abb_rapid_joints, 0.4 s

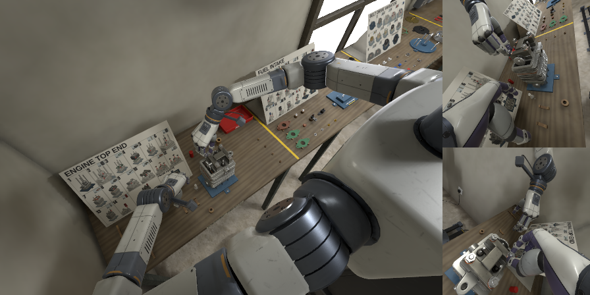R joints 69 6 -94 70 100 -50 -50, 488 131 224, 0 0 -100, -24 97 0, 0, tips 24 39 123, 23 62 124, 7 44 74, -10 40 66, -21 39 60. L joints 19 72 -55 109 72 -29 -19, 418 296 170, 0 1 -100, -67 74 0, 81, tips 15 2 124, 24 -95 125, 6 -95 125, -10 -40 66, -21 -39 59. Torso joints 939. Base. Camera 88 344 950, 44 -31 -84, -58 -82 0
T_ROB_R: MoveAbsJ [69.1,6.4,-94.2,70.4,100.2,-50.0,-50.0], vmax, fine, tool0;
T_ROB_R: g_MoveTo 0.0;
T_ROB_R: Set_thumb [23.9,39.3,123.5];
T_ROB_R: Set_index [22.7,61.8,124.4];
T_ROB_R: Set_middle [6.6,44.0,74.3];
T_ROB_R: Set_ring [-10.0,40.2,65.8];
T_ROB_R: Set_little [-20.9,38.7,59.7];
T_ROB_L: MoveAbsJ [19.5,72.1,-55.4,109.1,72.4,-29.1,-19.5], vmax, fine, tool0;
T_ROB_L: g_MoveTo 81.5;
T_ROB_L: Set_thumb [15.0,1.6,124.4];
T_ROB_L: Set_index [23.5,-94.8,125.4];
T_ROB_L: Set_middle [6.1,-94.9,125.3];
T_ROB_L: Set_ring [-10.3,-40.3,65.9];
T_ROB_L: Set_little [-21.5,-39.2,59.3];
Set_torso [938.7];
Set_base [0.0,0.0,0.0];

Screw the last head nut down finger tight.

T_ROB_R: MoveAbsJ [69.0,6.3,-94.3,70.7,100.2,-49.8,-49.7], vmax, fine, tool0;
T_ROB_R: Set_thumb [35.6,58.2,113.8];
T_ROB_R: Set_index [21.4,49.4,120.4];
T_ROB_R: Set_middle [6.5,44.0,74.4];
T_ROB_R: Set_ring [-10.2,39.9,65.2];
T_ROB_R: Set_little [-20.8,38.7,59.7];
T_ROB_L: MoveAbsJ [19.5,72.0,-55.3,109.2,72.2,-29.2,-19.3], vmax, fine, tool0;
T_ROB_L: Set_thumb [15.1,1.9,124.7];
T_ROB_L: Set_middle [6.1,-94.7,125.3];
T_ROB_L: Set_ring [-10.4,-40.3,65.4];
T_ROB_L: Set_little [-20.7,-38.6,59.5];
